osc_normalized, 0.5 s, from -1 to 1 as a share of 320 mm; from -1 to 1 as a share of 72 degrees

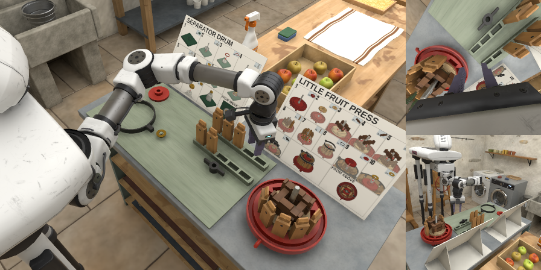R 696 -192 202, 1 0 -100, 50 87 0, 37. Base. Camera 157 -489 931, 48 45 -75, 70 -71 2

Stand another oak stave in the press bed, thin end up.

[0.227, 0.314, -0.049, -0.005, 0.004, 0.357, 0.33, 0.000, 0.000, 0.000]
